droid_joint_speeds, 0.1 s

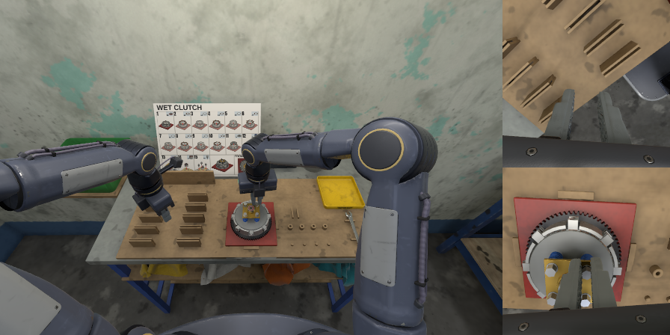R joints -15 48 13 87 -33 59 38, 492 -25 113, 0 0 -100, 13 -99 0, 9. L joints 23 19 28 109 -34 60 -22, 413 246 164, 0 0 -100, -71 -70 0, 24. Torso joints 588. Base. Camera 54 0 723, 70 -1 -72, -1 -100 0

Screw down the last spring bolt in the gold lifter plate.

[-0.28, -0.10, -0.46, 0.07, 0.37, -0.13, 1.95, 1.00, 0.00, -0.02, 0.01, -0.02, 0.02, 0.03, -0.02, 0.78, -0.012, 0.000, 0.000, 0.00]
